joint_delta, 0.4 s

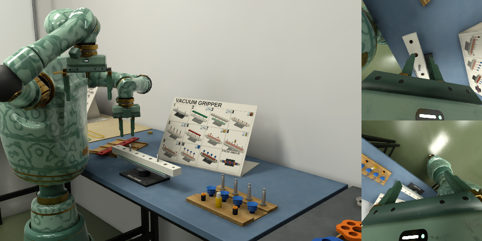R joints 138 77 -89 126 -123 157 -110, 288 -339 387, 0 0 -100, -99 -17 0, 110. L joints 81 36 -81 138 123 -122 70, 297 116 150, 0 -1 -100, 95 31 0, 34. Torso joints 356. Base. Camera 653 -1489 586, -8 97 -23, 100 8 -1

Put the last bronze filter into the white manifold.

R501500500500499501499500 L478697611485549505347500 B500500500
